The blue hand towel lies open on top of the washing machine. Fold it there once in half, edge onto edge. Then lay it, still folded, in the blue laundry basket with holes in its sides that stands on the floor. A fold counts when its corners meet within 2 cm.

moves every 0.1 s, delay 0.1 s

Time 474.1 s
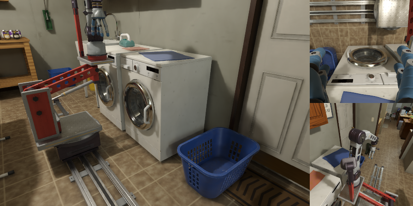C524 R412527576500600499439501579126t518426647i518574647m482574647r482426647e381427657

hold
R505501502500492500500t500504500i500496500m500496500r500504500
R512504505500479500500t500507500i500493500m500493500r500507500
R520507508500465500500t500510500i500490500m500490500r500510500
R526508510500454499500t500510500i500490500m500490500r500510500
R529509511501449499500t500509500i500490500m500490500r500510500
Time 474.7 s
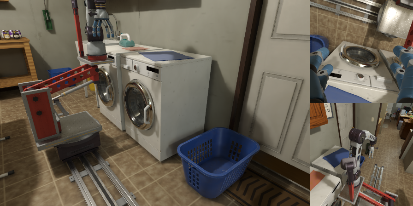C524 R419529578500600499414501552114t518435647i518565647m482565647r482435647e382427657

R529510511501447500500t500507500i500489500m500489500r500511500
R530510511500447500500t500505500i500489500m500489500r500511500
R530509512500447499500t500505500i500489500m500489500r500511500
R530510512501447499500t500506500i500489500m500489500r500511500
R530510511501446499500t500507500i500489500m500489500r500511500
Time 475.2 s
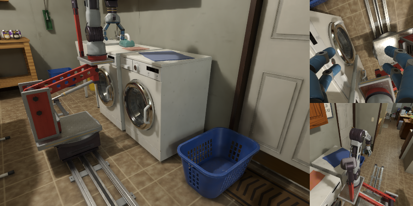C524 R435534584500600500409500458087t518446647i518549647m482549647r482451647e387428654

R530509511500446499500t500508500i500489500m500489500r500511500
R529509511500447499500t500509500i500489500m500489500r500511500
R529510512501447499500t500509500i500488500m500488500r500512500
R530510512501447499500t500509500i500488500m500488500r500512500
R530510511500447499500t500509500i500494500m500494500r500506500
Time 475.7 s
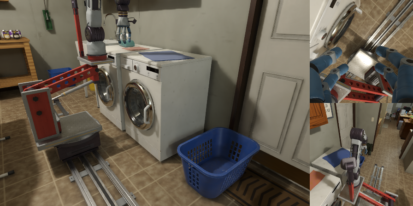C524 R451539590500600501485501401058t518459647i518532647m482532647r482468647e394430650

R530509511500447499500t500510500i500495500m500495500r500505500
R530509511501447500500t500510500
R530510512501447500500t500506500
R530510512501446499500t500502499i500498499m500498499r500502499
R529510511501446499500t500503500i500500499m500500499r500500499
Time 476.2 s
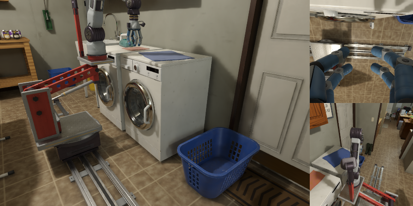C524 R467544596499600500574501432039t518472647i518526647m482526647r482474647e404433647

R529510511500447499500
R530510511500447499500t500502500i500501500m500501500r500499500
R530509512501446499500
R530510512501446499500
R530510511500447499500
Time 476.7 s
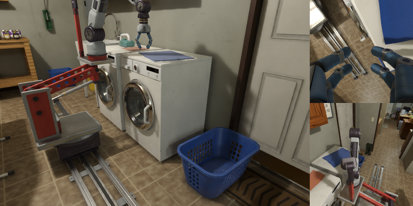C524 R483549602499600500597500524036t518474647i518526646m482526646r482474646e414437645

R529512511500447499500
R527513511501446500500
R525515510501446500500
R523517508501445499500
R521518508501444499500
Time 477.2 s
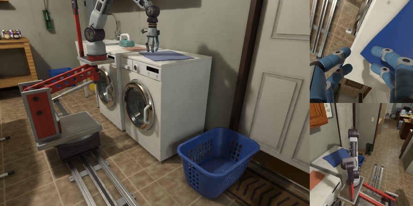C524 R497556607499600500533500594036t518474647i518526646m482526646r482474646e426443644

R519519508500450499500
R518520507500459499500
R515518506500473500500
R511514504500488500500
R507508502
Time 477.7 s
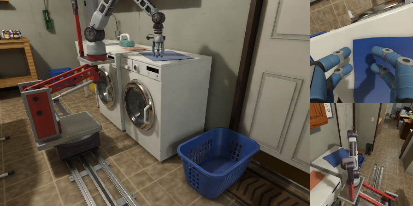C524 R507566611499600500462500593036t518474647i518526646m482526646r482474646e436449643

hold
hold
hold
R499501500
R498503500
R497504500
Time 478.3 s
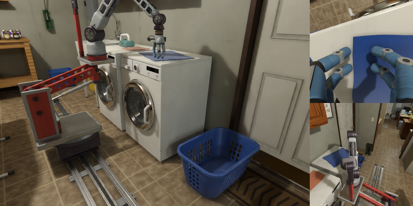C524 R508568611500600500462500592036t518474647i518526646m482526646r482474646e438451642

R496505500
R496505499500501500500
R497505499
R497505500
R497505500
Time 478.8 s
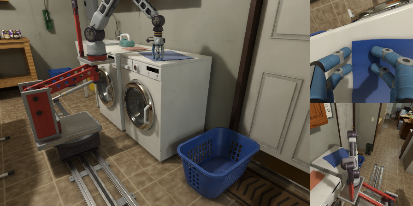C524 R506570611500600500463500593036t518474647i518526646m482526646r482474646e438451642

R498505499
R499505499
R500500500
hold
hold
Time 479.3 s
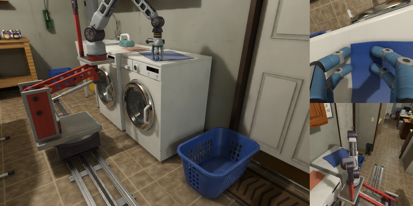C524 R505572611500600500463500593036t518474647i518526646m482526646r482474646e438451642

hold
Ri500500501
Rm500500501
hold
R500502500
R500503500t500501500i500498500m500499500
R499503501t500504500i500496500m500496500r500504500
R499503503t500510497i500485495m500485495r500514496
R498503504t500524491i500465485m500466485r500534486
R498503504t500534481i500453470m500453470r500546471
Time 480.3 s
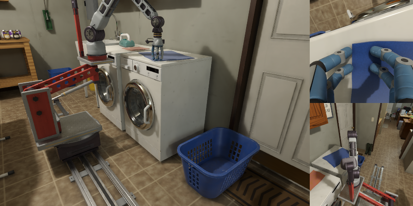C524 R505572612500600500463500593028t518478646i518522646m482522646r482478646e438451642

R498501504t500530483i500461473m500461473r500539474
R498501505i500466477m500464476
R498502505
R499503504t500525485m500464476r500536476
R499504502t500526485i500466476m500464475
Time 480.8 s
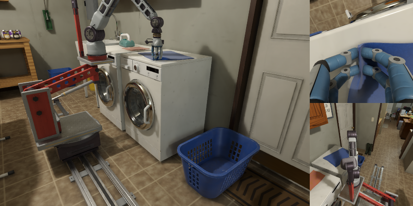C524 R504573614500600500463500593000t518490642i518505641m482507641r482491641e438450643

Ri500466475r500537474
Rt500527484m500464474r500538474
hold
Rm500463474
hold
R500500500500500500500i500465474
R498494504m500463473
R495485511r500539473
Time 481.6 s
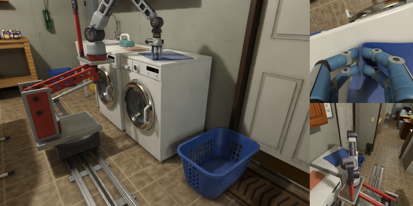C524 R504572614501600500463501593000t518490643i518505641m482507642r482491642e437450643

R493473517501501501500t500527483i500464474r500539472
R492462521m500462472
R490459526i500464473
R487461531t501528483
R485467535
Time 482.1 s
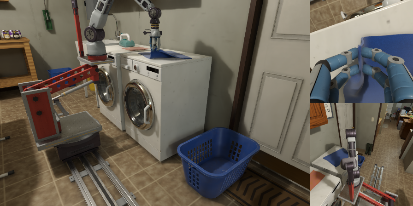C524 R500556625500600500464500593000t518490643i518505642m482507643r482491643e428442651

R483473539
R481478542i500463472m500461471r500540471
R481480543
R481483544
R480486545t500528482
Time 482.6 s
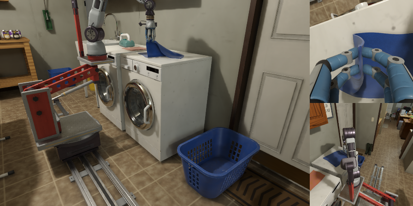C524 R491542647500600500464500593000t518491643i518506642m482507643r482491643e412433662

R480492545
R480498545
R480505545i500462471
R479511545
R480518544
